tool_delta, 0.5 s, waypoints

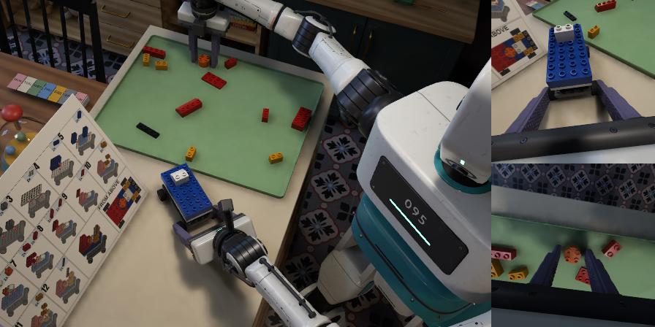R -55 1091 1140, 0 100 0, 95 0 -32, 48. L -48 1091 627, -39 64 66, 86 0 51, 89. Base. Camera 1110, 4 81 59, 100 -5 0

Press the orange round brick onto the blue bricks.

R500500500500500500452 L500500500500500500490 B500500500
